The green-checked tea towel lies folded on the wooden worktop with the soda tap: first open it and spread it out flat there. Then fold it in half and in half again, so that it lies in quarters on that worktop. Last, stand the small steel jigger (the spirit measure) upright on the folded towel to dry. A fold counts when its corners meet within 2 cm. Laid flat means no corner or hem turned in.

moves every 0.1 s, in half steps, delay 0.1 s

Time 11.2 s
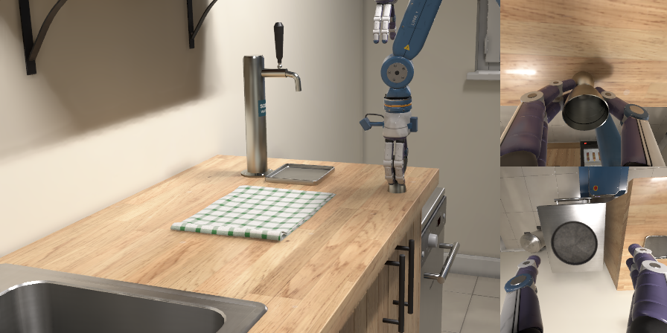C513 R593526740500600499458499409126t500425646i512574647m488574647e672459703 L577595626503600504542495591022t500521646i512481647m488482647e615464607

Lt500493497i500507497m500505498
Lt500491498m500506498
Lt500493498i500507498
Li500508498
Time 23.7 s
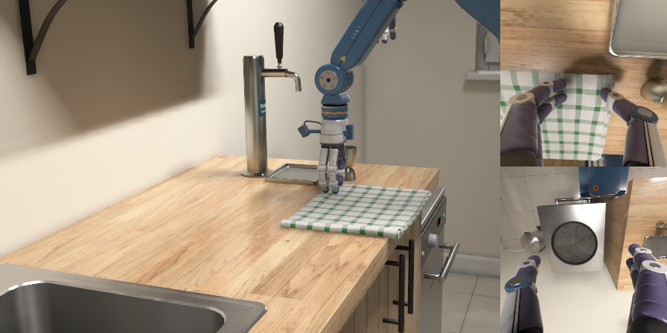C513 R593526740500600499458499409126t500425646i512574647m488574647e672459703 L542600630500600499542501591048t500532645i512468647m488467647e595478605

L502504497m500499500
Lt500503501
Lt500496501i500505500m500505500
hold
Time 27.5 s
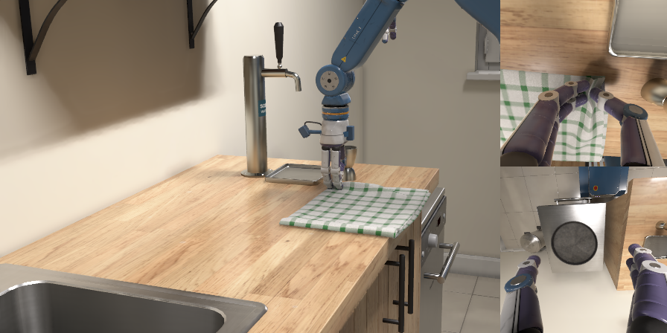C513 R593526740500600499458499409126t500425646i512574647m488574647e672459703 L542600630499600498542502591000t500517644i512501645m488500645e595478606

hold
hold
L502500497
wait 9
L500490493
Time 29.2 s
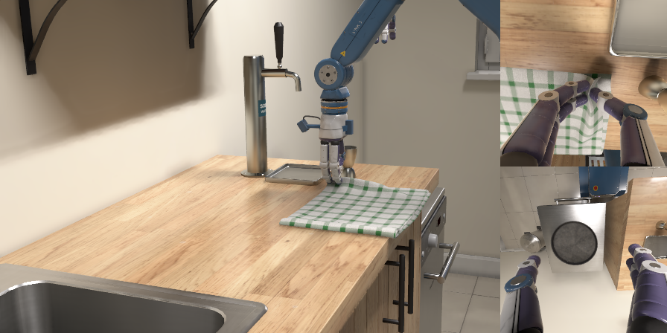C513 R593526740500600499458499409126t500425646i512574647m488574647e672459703 L542595629499600499542501591000t500517644i512501645m488500645e596477603

L496450481501500498500
L494448477
L492450476
L492454476
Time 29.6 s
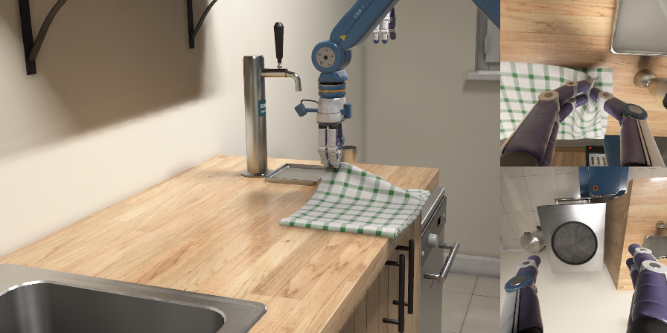C513 R593526740500600499458499409126t500425646i512574647m488574647e672459703 L540585625500600501542500591000t500517644i512501645m488500645e599473596

L495462479
L499476487
L502490494
hold
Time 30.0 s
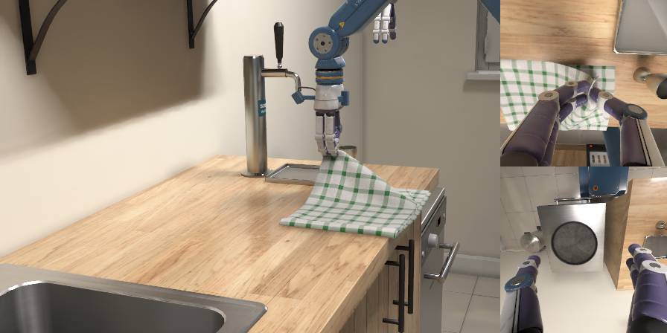C513 R593526740500600499458499409126t500425646i512574647m488574647e672459703 L539579622500600500542500591000t500517644i512501645m488500645e601470591

hold
hold
hold
L496480481
L487462462
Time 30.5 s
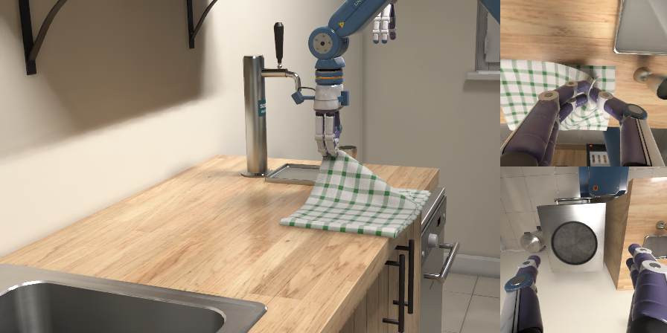C513 R593526740500600499458499409126t500425646i512574647m488574647e672459703 L539579622500600500542500591000t500517644i512501645m488500645e601470591

L481448446
L479440435
L474440427
L470444422
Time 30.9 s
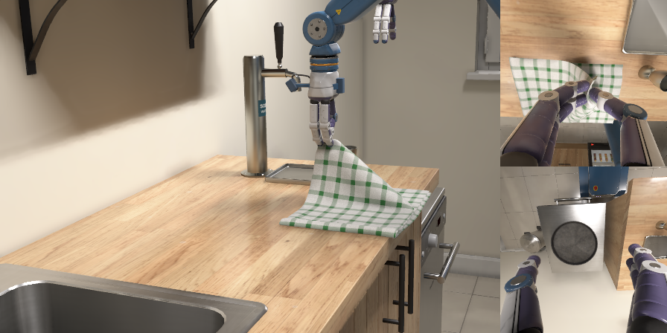C513 R593526740500600499458499409126t500425646i512574647m488574647e672459703 L535570613500600501543499590000t500516644i512501645m488500645e603470579

L468450416497498501500
L465454409
L466462404
L465468402
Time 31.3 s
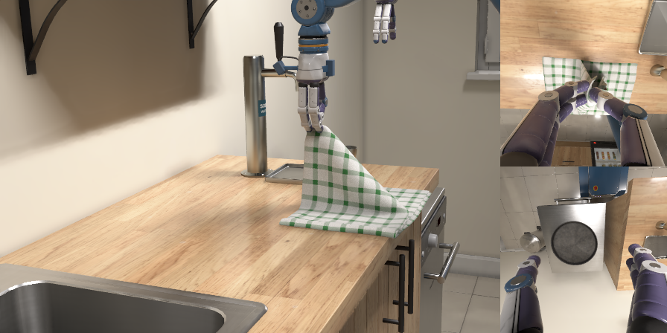C513 R593526740500600499458499409126t500425646i512574647m488574647e672459703 L527560597500600501542499591000t500516644i512501645m488500645e603473565

L465474402
L464480399
L465488402
L465492402
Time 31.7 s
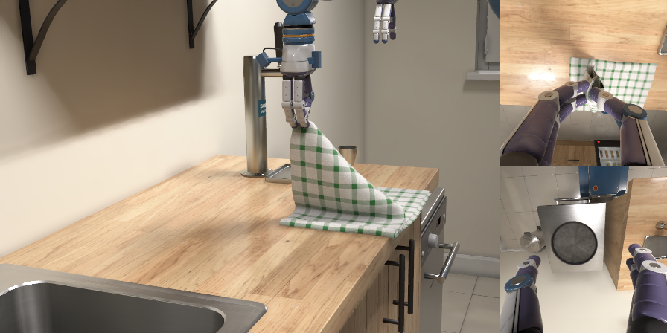C513 R593526740500600499458499409126t500425646i512574647m488574647e672459703 L518554577500600501542499591000t500516644i512501645m488500645e600480555

L467498403
L467508403496500502500
L467518403497500505500
L471522408496498507500
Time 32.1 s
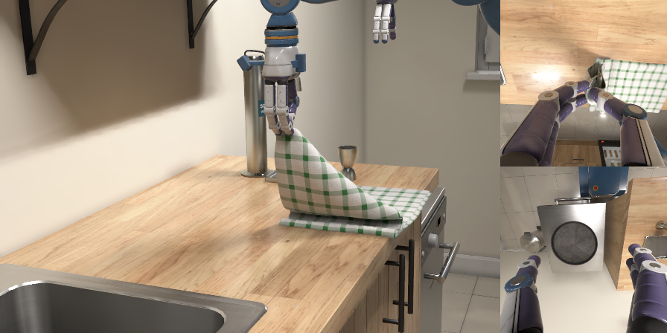C513 R593526740500600499458499409126t500425646i512574647m488574647e672459703 L509555557499600501542500591000t500516644i512501645m488500645e595488551

L472528406494498508500
L474532410493500510500
L477540419491500513500
L482546427489500517500
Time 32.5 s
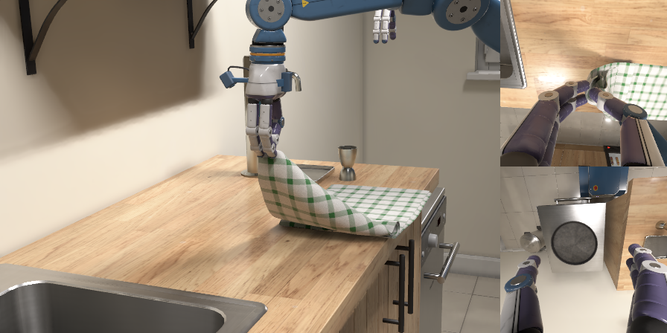C513 R593526740500600499458499409126t500425646i512574647m488574647e672459703 L501561538495600499542503591000t500516644i512501645m488500645e588498550

L485552429487500520500
L487552433487498523500
L489556437488498521500
L490556443489500519500
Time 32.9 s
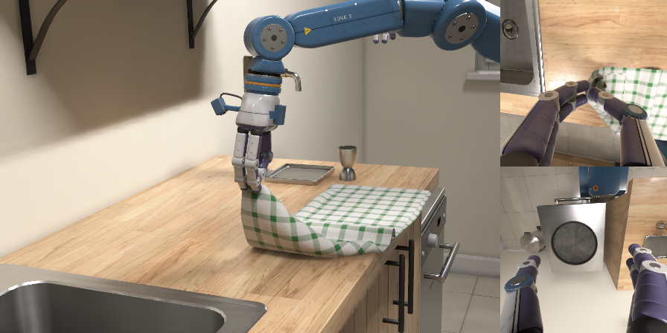C513 R593526740500600499458499409126t500425646i512574647m488574647e672459703 L494571524482598491540515590000t500516644i512501645m488500645e586505547

L491554453489500517500
L495554461490500515500
L499554466492500516500
L502552468492500516500
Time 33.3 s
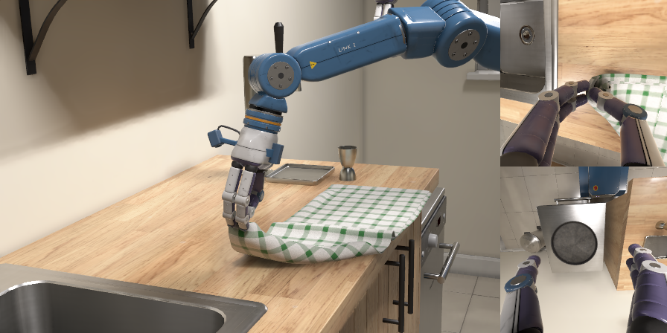C513 R593526740500600499458499409126t500425646i512574647m488574647e672459703 L489583513472595485538525589000t500516644i512501645m488500645e585513544

L505548472493498514500
L506542477493498510500
L507534483494500508500
L508524491497500508500
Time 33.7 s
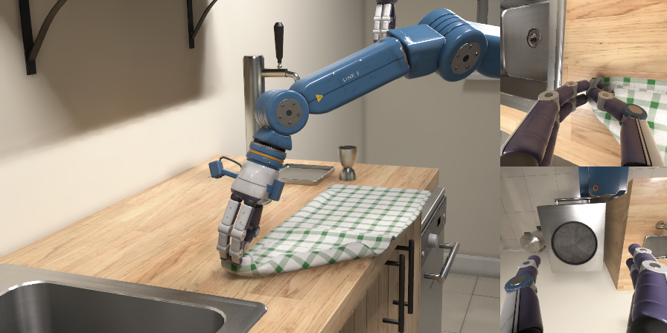C513 R593526740500600499458499409126t500425646i512574647m488574647e672459703 L486595506463591481535533588000t500516644i512501645m488500645e584519543

L513508495
hold
L519496501i500516491
L516498501497500501500
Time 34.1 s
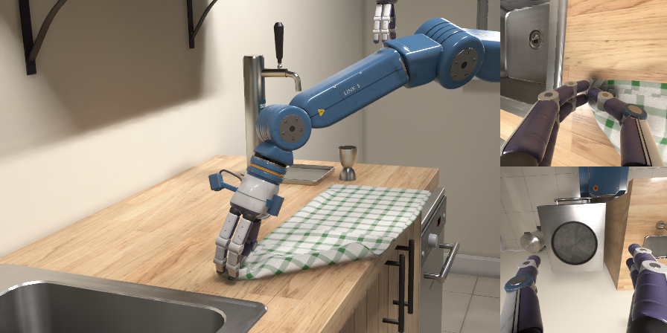C513 R593526740500600499458499409126t500425646i512574647m488574647e672459703 L485598505460590480534535587000t500516643i512500646m488500645e584521543

hold
hold
hold
Lt500482492i500516491m500513493
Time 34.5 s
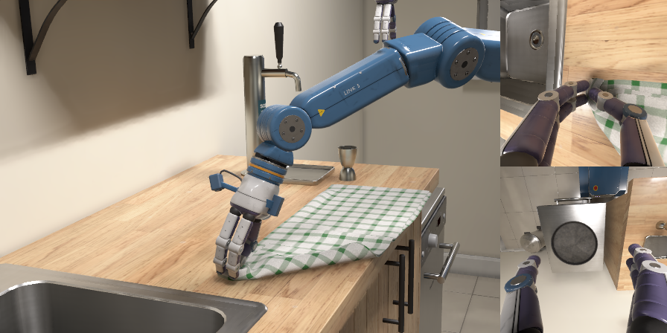C513 R593526740500600499458499409126t500425646i512574647m488574647e672459703 L485598505460589479535536587000t500516643i512500646m488500645e584521543

Lt500488495i500507495m500505496
Lt500499500i500490500m500489501
Lt500507502i500480501m500481502
Lt500509503i500478501m500478502
Lt500511502
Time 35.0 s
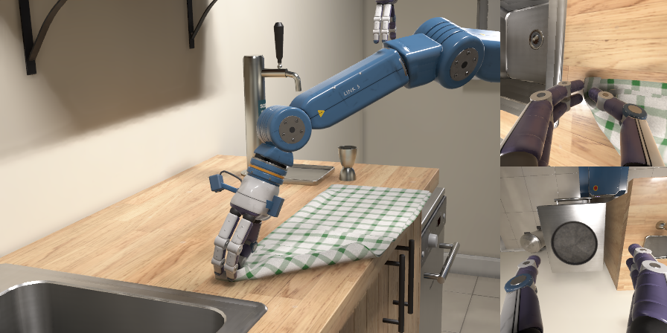C513 R593526740500600499458499409126t500425646i512574647m488574647e672459703 L485599505460589479535536587012t500518644i512488646m488488646e584521543

Lt500509502i500492500m500492500
Lt500508502m500498500
hold
L516496498t500506501
L514498497t500506501
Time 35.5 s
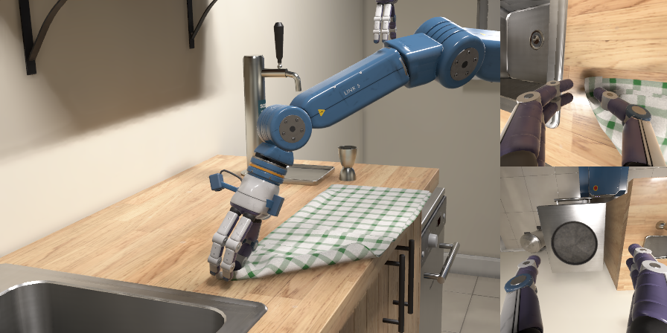C513 R593526740500600499458499409126t500425646i512574647m488574647e672459703 L485598505460589479535536587030t500524645i512477647m488477646e584521543

L512498493498498503500
L507498486494498508500
L501496477492500516500
L497496469487500520500t500502501
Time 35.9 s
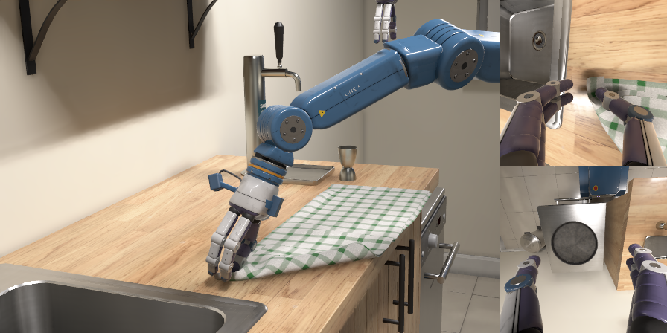C513 R594526740500600499458499409126t500425646i512574647m488574647e672459703 L484598503458588478533538587033t500527645i512477647m488477647e583522543

L496488466488498518500t500501501
L499474473490498515500t500500501
L508452488494496508500t500499500
L519436508501490498500t500497500
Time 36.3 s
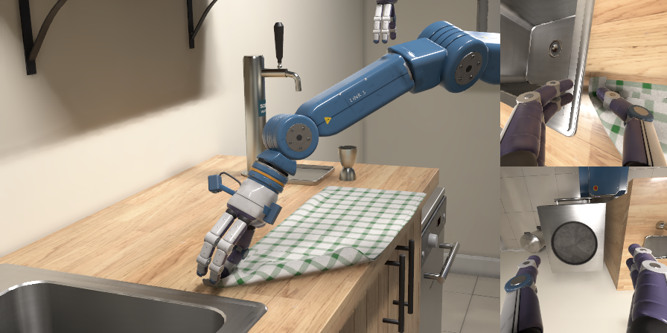C513 R593526740500600499458499409126t500425646i512574647m488574647e672459703 L480596497448581472528547584035t500528646i512477647m488477647e585522541

L537444535514482490500t500497499
L550460558524472485500t500497499
L559478574531462480500
L563488581534456475500
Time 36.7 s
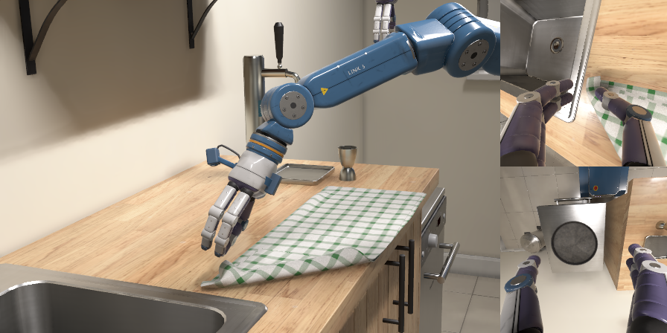C513 R593526740500600499458499409126t500425646i512574647m488574647e672459703 L483586503455585474520538590032t500525646i512477647m488477647e588515540

L566492585535454473500
L566492585533454472500
L567492584530452470500
L565494582526452469500
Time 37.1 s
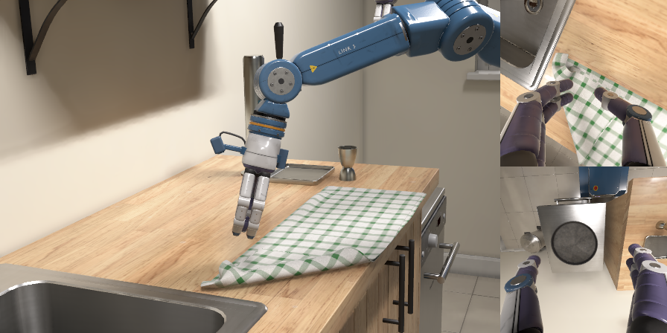C513 R593526740500600499458499409126t500425646i512574647m488574647e672459703 L493585520477596485495515599031t500525645i512477647m488477647e587508544

L557496572521458473500
L549498557517468478500
L535498531510480485500
hold
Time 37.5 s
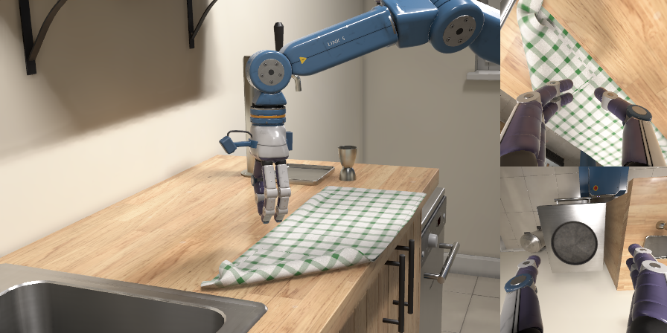C513 R593526740500600499458499409126t500425646i512574647m488574647e672459703 L502585536498600496468503595031t500525645i512477647m488477647e585506549

hold
hold
hold
hold
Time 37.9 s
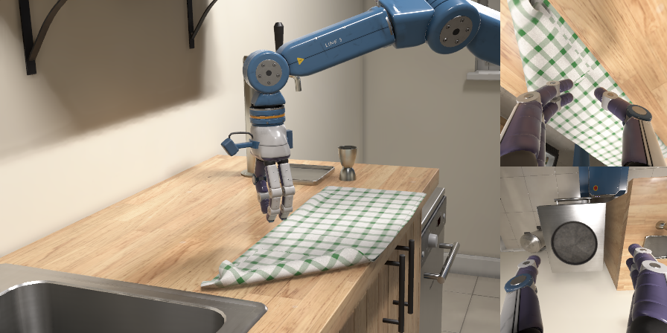C513 R593526740500600499458499409126t500425646i512574647m488574647e672459703 L503585537501600498465502594031t500525645i512477647m488477647e584506550

L517496500
hold
hold
hold
L511514483499500502500
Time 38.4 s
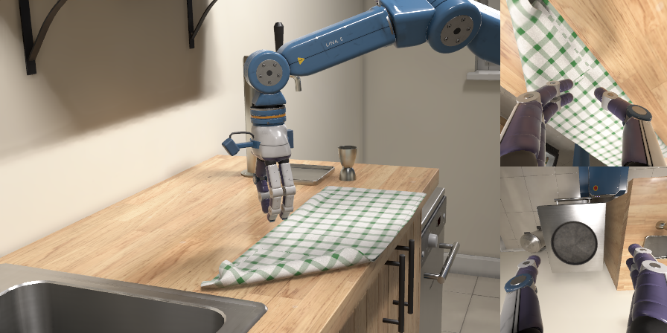C513 R593526740500600499458499409126t500425646i512574647m488574647e672459703 L503585538501600498465502594031t500525645i512477647m488477647e585506549

L506532473499502502500
L505544467499504504500
L506544473499504504500
L509538480
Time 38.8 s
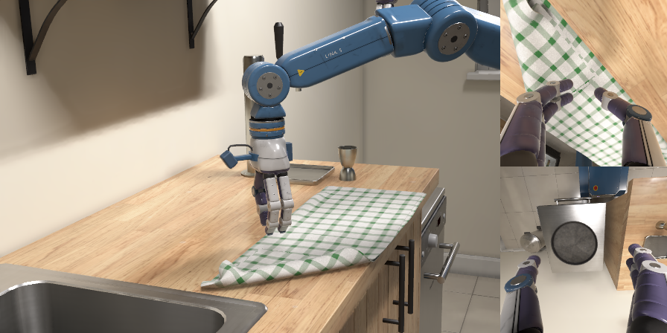C513 R593526740500600499458499409126t500425646i512574647m488574647e672459703 L502591534500600498467502595031t500525645i512477647m488477647e583511550

L514530490
L514522497
L516514498
L516506498
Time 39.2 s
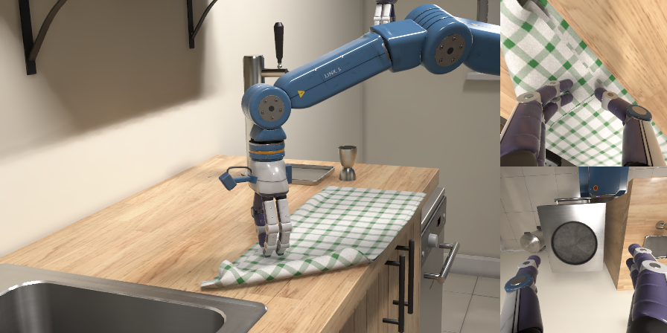C513 R593526740500600499458499409126t500425646i512574647m488574647e672459703 L501599531499600498468502595031t500525645i512477647m488477647e581516550

hold
hold
hold
Lt500496500i500505500m500505500
hold
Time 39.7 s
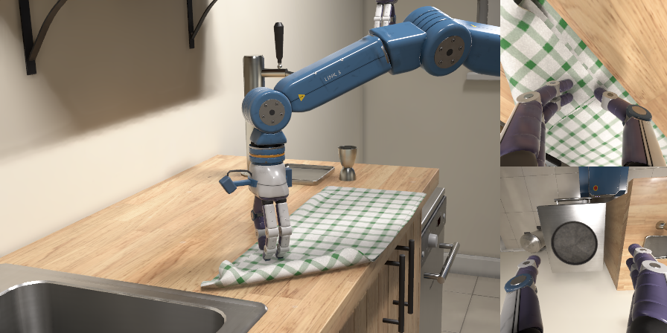C513 R593526740500600499458499409126t500425646i512574647m488574647e672459703 L501600531498600498469501595030t500524645i512477647m488477647e581516550

Lt500496500i500505500
Lt500496500i500505500m500505500
Lt500496500i500505500m500505500
L516498498498500499500t500496500i500505500m500505500
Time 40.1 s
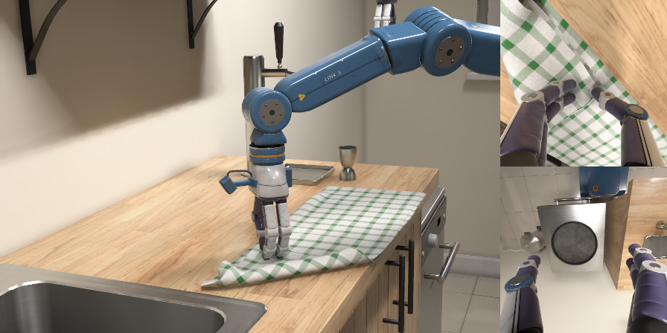C513 R593526740500600499458499409126t500425646i512574647m488574647e672459703 L501600531499600498469501595021t500519645i512482647m488481647e581516550

Lt500496500i500506500m500505500
Lt500496500i500506500m500505500
Lt500496500i500506500m500505500
Lt500495500i500506500m500505500
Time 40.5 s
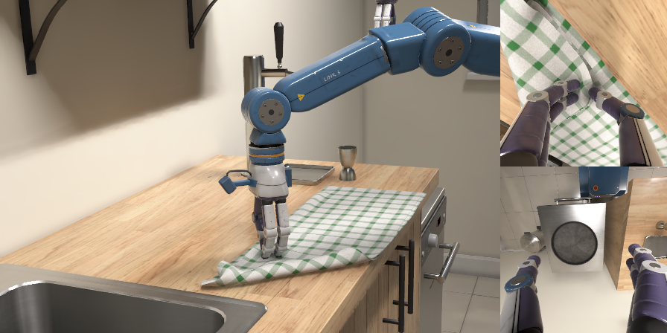C513 R593526740500600499458499409126t500425646i512574647m488574647e672459703 L501600531499600497469502595012t500515645i512487647m488486647e580516551

Lt500495500i500506499m500506500
Lt500495500i500506499m500506500
Lt500495500i500506500m500506500
L516498498t500495500i500505500m500506500
